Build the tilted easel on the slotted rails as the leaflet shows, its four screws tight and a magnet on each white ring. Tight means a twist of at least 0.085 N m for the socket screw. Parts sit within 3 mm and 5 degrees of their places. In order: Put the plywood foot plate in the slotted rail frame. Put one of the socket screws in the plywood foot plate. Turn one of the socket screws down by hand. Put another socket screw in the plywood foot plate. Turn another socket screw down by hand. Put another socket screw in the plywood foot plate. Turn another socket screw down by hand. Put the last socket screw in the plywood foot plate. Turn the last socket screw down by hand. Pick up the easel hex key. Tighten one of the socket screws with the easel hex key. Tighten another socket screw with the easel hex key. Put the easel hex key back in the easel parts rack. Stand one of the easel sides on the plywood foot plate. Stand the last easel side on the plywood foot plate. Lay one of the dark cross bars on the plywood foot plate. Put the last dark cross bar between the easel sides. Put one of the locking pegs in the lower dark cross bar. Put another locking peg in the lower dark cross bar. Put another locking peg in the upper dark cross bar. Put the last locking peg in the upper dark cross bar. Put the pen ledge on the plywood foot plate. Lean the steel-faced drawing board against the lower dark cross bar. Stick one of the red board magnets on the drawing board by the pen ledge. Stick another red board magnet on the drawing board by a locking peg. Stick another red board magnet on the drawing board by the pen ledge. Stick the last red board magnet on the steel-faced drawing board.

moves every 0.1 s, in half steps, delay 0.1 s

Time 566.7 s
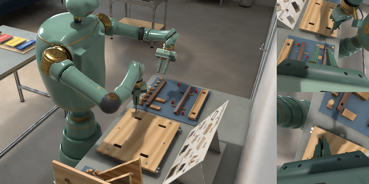C534 R502737566502600503598497520005e473684498 L535707601473576441409500542024e508686688

R500502500500516500500
R499502498500518500500
R499504498500518500500
R499502498500518500500
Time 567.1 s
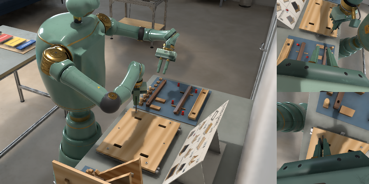C534 R502737566502600503600498508005e474684498 L535707601473576441409500542024e508686688

R499502498500516500500
R500502500500516500500
R500502500498516501500
R500502500498518501500
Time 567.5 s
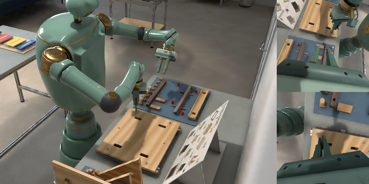C534 R502737566502600503600498496005e474683497 L535707601473576441409500542024e508686688

R498504501499518498500
R498502501499516498500
R500502500500516500500
R499502498501518502500
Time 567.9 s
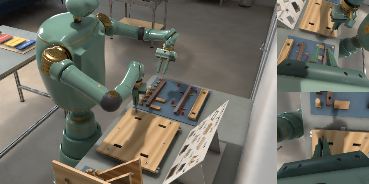C534 R502737566503600502599497484005e474682498 L535707601473576441409500542024e508686688

R499502498500518500500
R499502498500516500500
R499504498500516500500
R500502500500516500500
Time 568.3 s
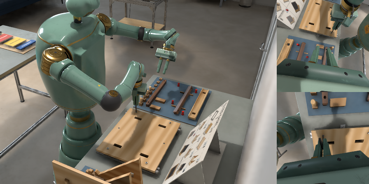C534 R502737566503600502596498472005e475681497 L535707601473576441409500542024e508686688

R500502500498516501500
R500504500498518501500
R499504498500518500500
R497502500499516498500
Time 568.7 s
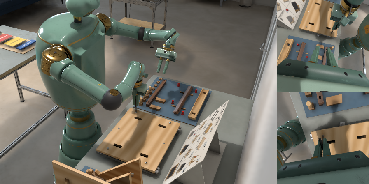C534 R502737566503600501592498460005e475680498 L535707601473576441409500542024e508686688

R499502498500516500500
R500502500500516500500
R498502501500518500500
R500498500500494500500
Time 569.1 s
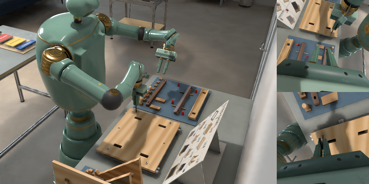C534 R502737566504600501586497449005e475679497 L535708601473576441409500542024e508686688

R500498500
hold
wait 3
R500502500
R500504500
